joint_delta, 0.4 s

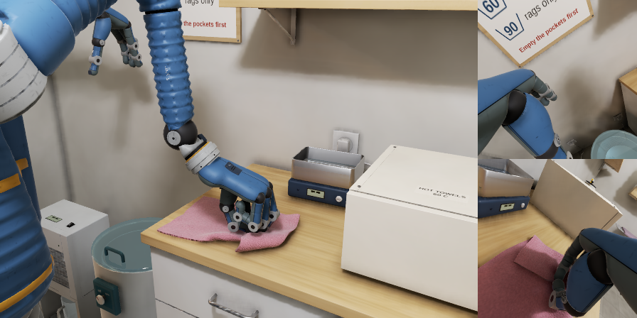R joints 121 -9 -1 119 81 37 0, 543 -414 13, 2 -10 -99, 27 -96 10, 0, tips 31 62 175, 34 84 178, 11 72 101, -19 69 90. L joints 141 33 45 108 90 51 -109, 704 193 372, 0 0 -100, -100 0 0, 154, tips 26 17 196, 37 -167 198, 7 -168 200, -22 -169 194. Torso joints 380. Camera -318 -928 600, 79 50 -36, 53 -85 -1

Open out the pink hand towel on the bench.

R567555487515538450407500t500508496i501492496m500500500r500500500 L500500500501500500500500
